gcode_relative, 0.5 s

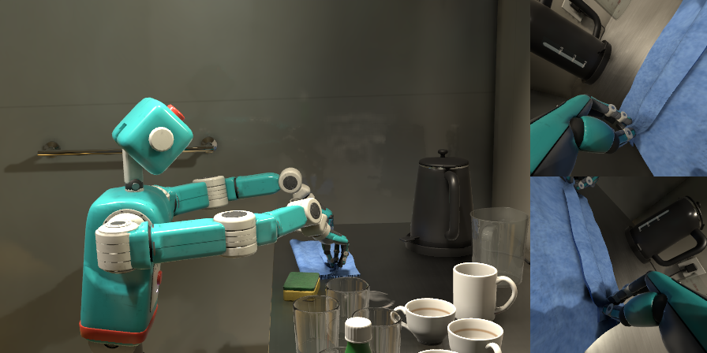R 471 130 29, 8 7 -99, 80 59 11, 2, tips 9 22 83, 11 33 83, 3 34 84, -9 29 80, -18 30 72. L 453 343 28, 0 0 -100, -100 6 0, 1, tips 11 -21 82, 15 -33 83, 3 -33 82, -9 -29 81, -17 -30 72. Camera 377 -1461 564, -4 98 -21, 100 3 -3

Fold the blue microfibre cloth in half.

T1 G91 G1 X0.0 Y0.0 Z0.0 A0.0 B0.0 C0.0 S34.1
T1 M100 (thumb) -1.4 -30.7 5.6
T1 M100 (index) 0.8 29.0 2.8
T1 M100 (middle) -0.6 24.2 1.9
T1 M100 (ring) 0.0 21.0 0.0
T1 M100 (little) -1.0 20.7 0.2
T2 G91 G1 X0.0 Y0.0 Z0.0 A0.0 B0.0 C0.0 S33.7
T2 M100 (thumb) -1.5 26.8 5.7
T2 M100 (index) 0.9 -28.2 3.7
T2 M100 (middle) -0.6 -22.2 1.6
T2 M100 (ring) 0.2 -20.3 -0.1
T2 M100 (little) -0.9 -21.1 -0.1
